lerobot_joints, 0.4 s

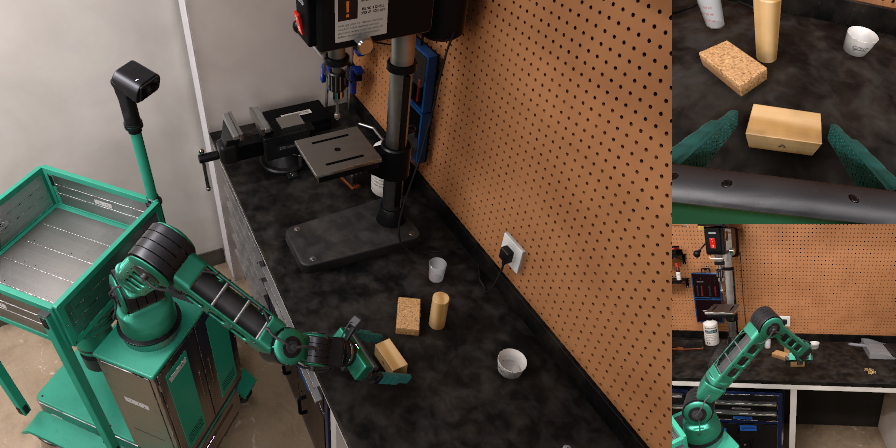R joints 33 35 29 108 -28 12 -50, 951 33 27, 49 60 -64, 77 -64 0, 128. Camera 1186 -859 1329, -29 68 -68, 92 39 -1
{"j1.pos": 32.7, "j2.pos": 35.0, "j3.pos": 28.8, "j4.pos": 107.9, "j5.pos": -28.3, "j6.pos": 11.7, "j7.pos": -49.8, "grip.pos": 100}

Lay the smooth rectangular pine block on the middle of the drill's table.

{"j1.pos": 32.6, "j2.pos": 35.3, "j3.pos": 29.3, "j4.pos": 107.8, "j5.pos": -27.3, "j6.pos": 11.6, "j7.pos": -50.0, "grip.pos": 69}
